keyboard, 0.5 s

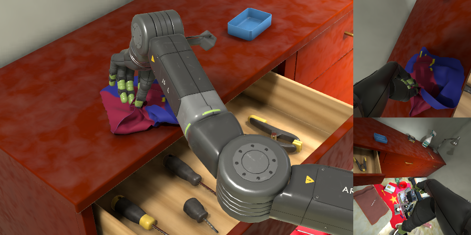R 553 470 768, 0 100 0, -4 0 100, 96, tips 15 -12 123, 21 106 124, 4 106 125, -13 107 122, -28 104 102. L -107 661 896, -18 98 -8, 31 -2 -95, 0, tips 14 -36 125, 22 -47 125, 3 -46 125, -12 -47 121, -28 -90 109. Camera 1466, -3 62 78, 100 5 0

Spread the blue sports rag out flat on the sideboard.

L> a11 f4 w6 k6 e1
